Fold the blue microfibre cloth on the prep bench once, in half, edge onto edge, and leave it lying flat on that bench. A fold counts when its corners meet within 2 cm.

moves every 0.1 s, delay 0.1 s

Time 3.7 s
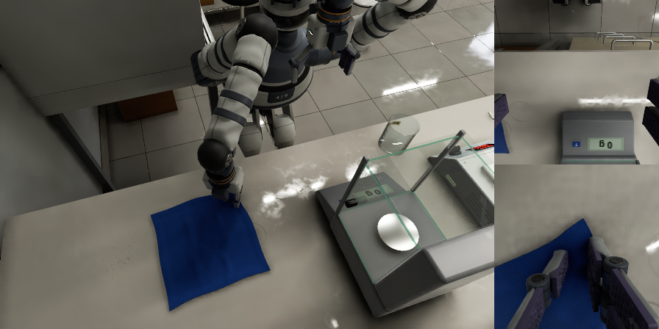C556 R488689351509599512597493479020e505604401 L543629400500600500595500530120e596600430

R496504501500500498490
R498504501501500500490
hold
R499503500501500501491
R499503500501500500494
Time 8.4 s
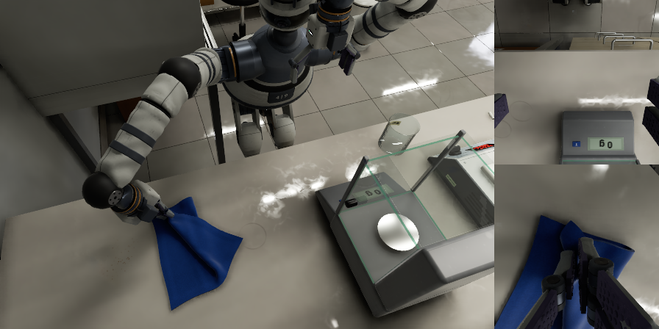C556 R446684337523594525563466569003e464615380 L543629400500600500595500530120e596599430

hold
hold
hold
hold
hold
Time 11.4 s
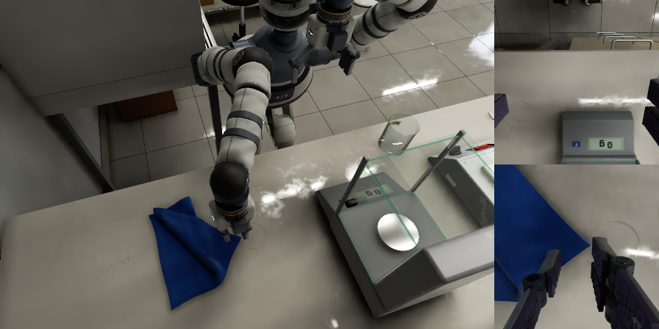C556 R491681322500600500592500540029e503615388 L542629400500600500595500530120e596600430

R499522500
R500517500500500500494
R499510499
R497504499500500500490
R495504498500500500490
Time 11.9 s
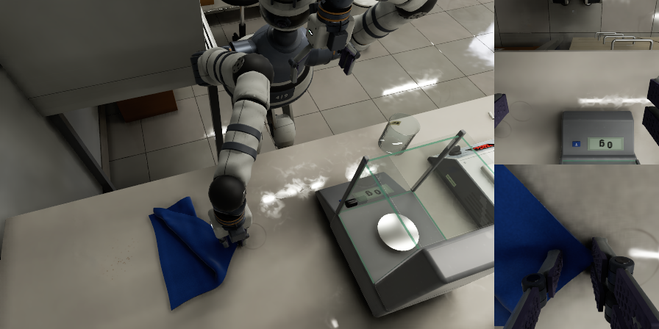C556 R490689322500600500592500539024e503618386 L543629400500600500595500530120e596599430

R496503498500500500490
R495503498
R496503498500500500497
hold
hold
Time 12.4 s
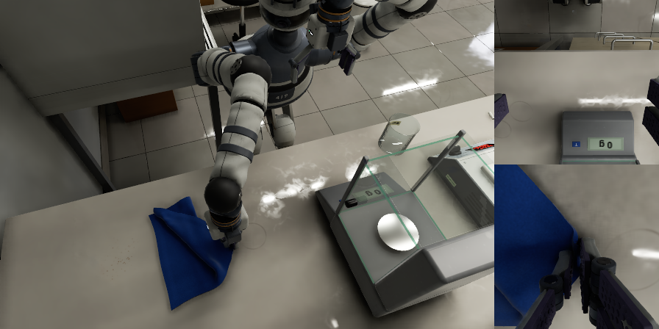C556 R488690321500600500592500539006e502618385 L543629400500600500595500530120e596600430

R499502500500500500495
hold
hold
hold
R499496499e501502499
R496485497500498500500
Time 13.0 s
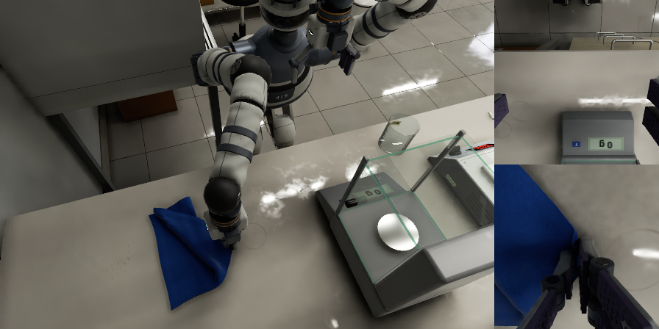C556 R488690321500600499592500539004e502618386 L543629400500600500595500530120e596600430

R493473493498496500500
R489466489497493500500
R485468484496490499500
R480474479494487499500
R476480477493485500500
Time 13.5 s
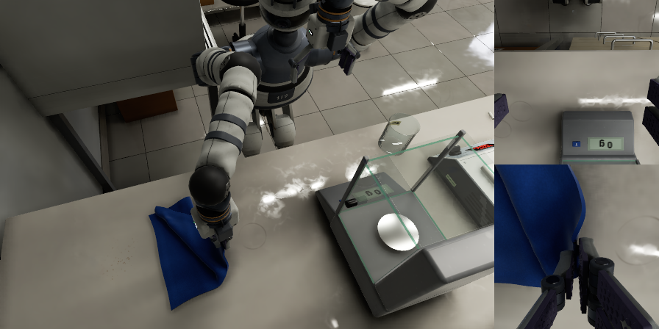C556 R483676315501600495587502550004e496615385 L543629400500600500595500530120e596600430

R476487476493484500500
R481493481494487500500
R490498489
hold
hold
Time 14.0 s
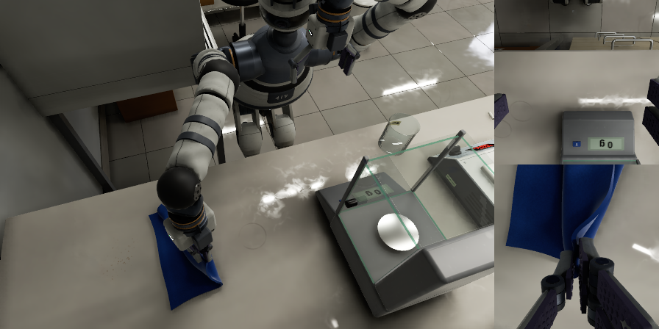C556 R474671306503599487576506565004e485616380 L542629400500600500595500530120e596600430

R500500500
hold
hold
hold
hold
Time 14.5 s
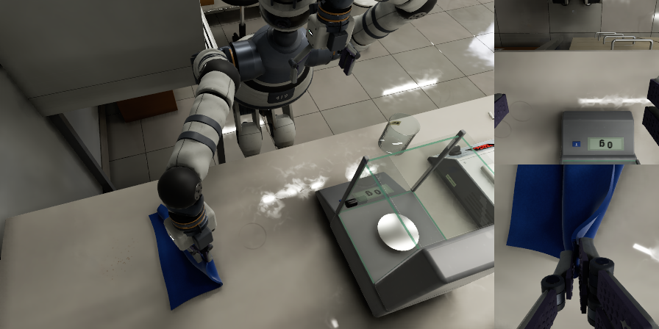C556 R474671306503599487576507565004e485616380 L542629400500600500595500530120e596600430

hold
R490503490497492500500
R480507480494485499500
R473515475492483499500
R474520475491484499500
R479522478493487500500
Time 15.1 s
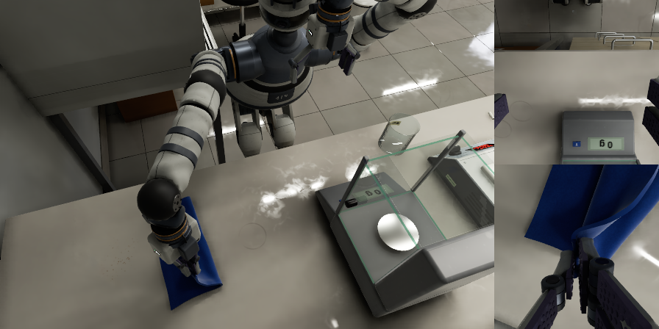C556 R466675299507598480563511577004e478620377 L542629400500600500595500530120e596600430

R483521481495491500500
R490514487
hold
R500500499
hold
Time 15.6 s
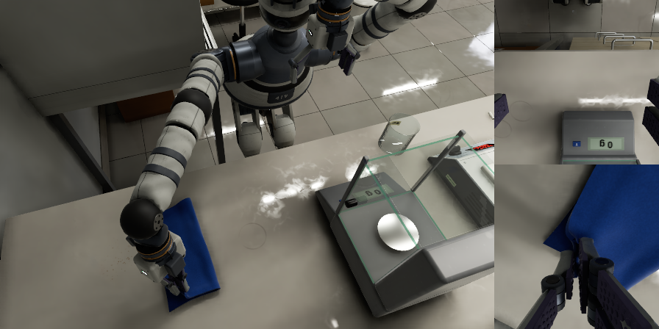C556 R461682292510596476554515583004e469629372 L542629400500600500595500530120e596600430

hold
hold
R496498497
R492497495498500501500
R491502495
R494506497499500500526
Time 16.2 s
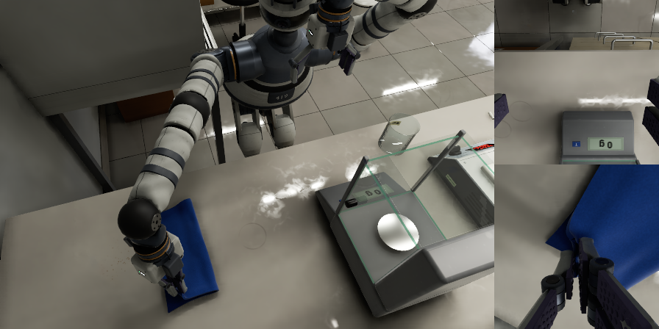C556 R459681291509596475554516582004e468631372 L542629400500600500595500530120e596600430

R497506498
hold
R500500500
hold
hold
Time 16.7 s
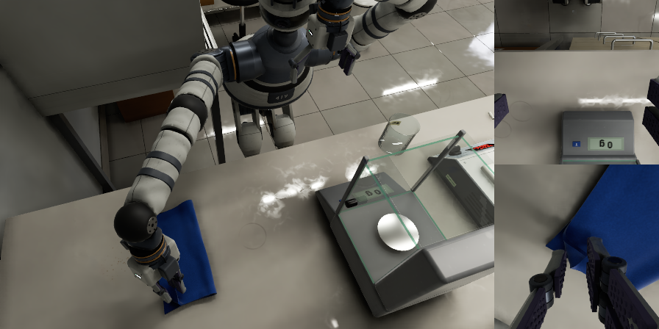C556 R458683291509596474554517582028e467632371 L542629400500600500595500530120e596600430

hold
hold
R496500493496498503500
R492501486492496506500
R491502481490495508500
R493503481490493509500
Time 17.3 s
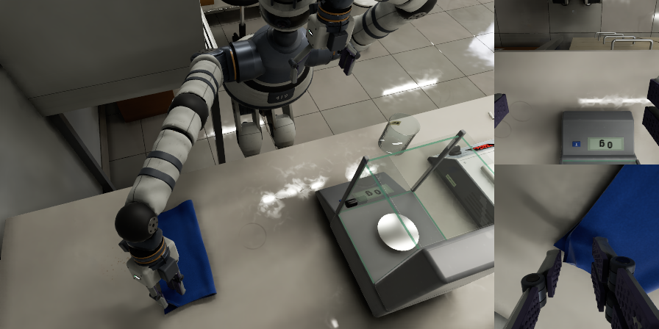C556 R456683288506595469551523583030e467632372 L542629400500600500595500530120e596600430

R498503482492490510500
R502503484493489511500
R502503485493492509500
R501502487493495506500
R500505492496498503500
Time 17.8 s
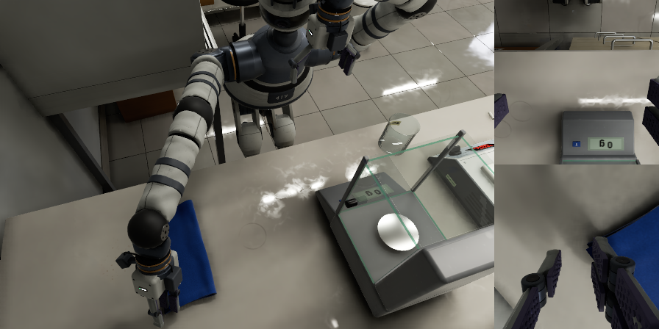C556 R455685279497590456533542585030e470634371 L543629400500600500595500530120e596600430

R500508496
R500508499
R500503500
R500490500
R499476501500500500521
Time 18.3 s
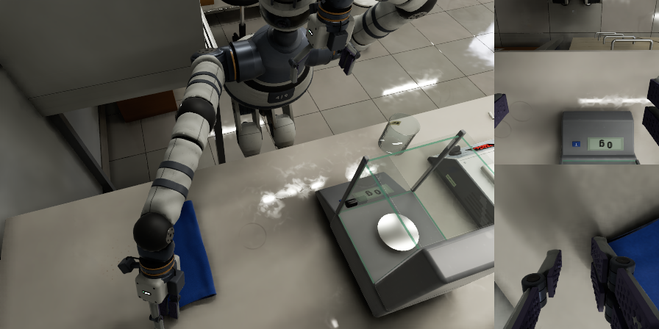C556 R455687277495588453530546584029e471634371 L543629400500600500595500530120e596600430

R496464503499500500500
R492460506499500500540
R483462509499500500540
R474467512500501501540
R466471514500501501540
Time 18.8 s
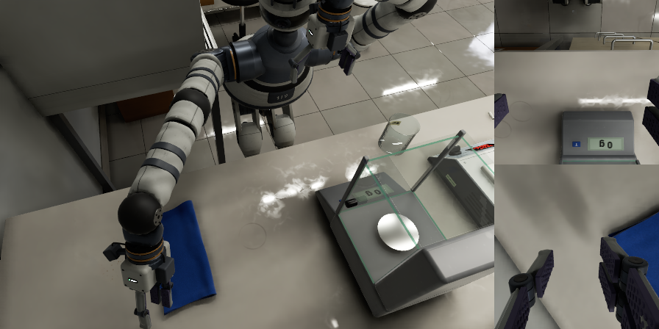C556 R452670280495588452530547583057e468628373 L543629400500600500595500530120e596600430

R461476515500501501540
R456481516500501502533e483491507
R456485517501501503500
R472492511
R489498504
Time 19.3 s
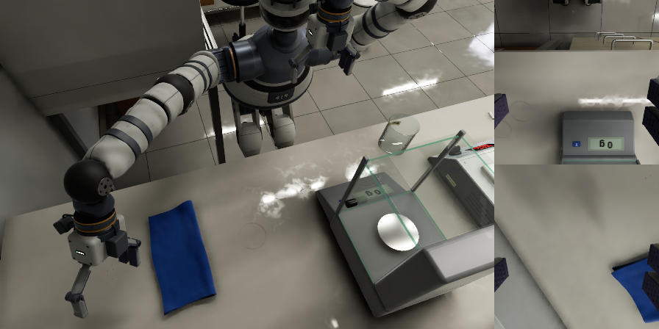C556 R432658287492588452530548583120e459623377 L542629400500600500595500530120e596600430

R499501500500501501500
hold
hold
hold
hold
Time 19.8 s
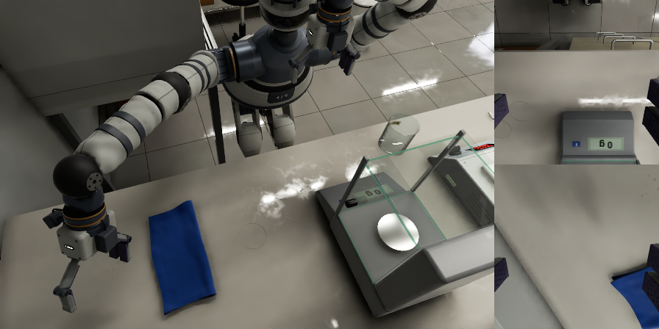C556 R429658288491587452530548582120e458622377 L542629400500600500595500530120e596600430

hold
hold
hold
hold
hold
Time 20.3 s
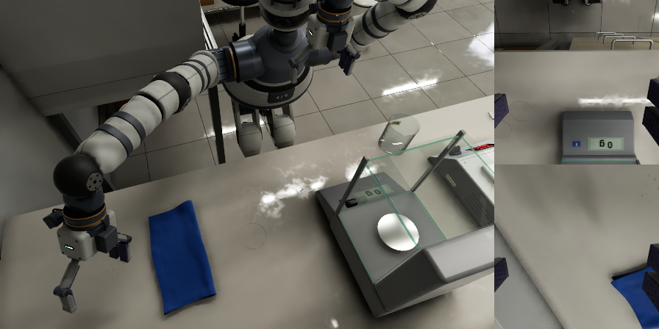C556 R429658288491588453530548582120e458622377 L542629400500600500595500530120e596600430

hold
hold
hold
hold
hold
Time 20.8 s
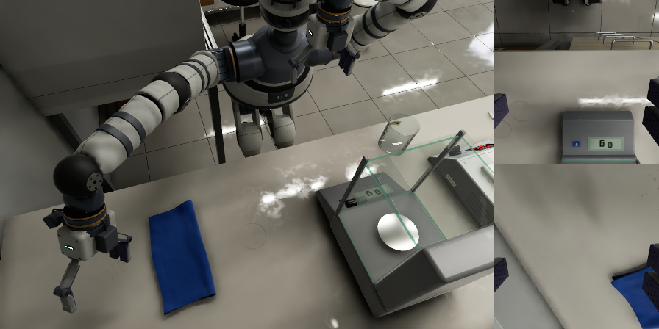C556 R429658288491588453530548582120e458622377 L542629400500600500595500530120e596600430

done
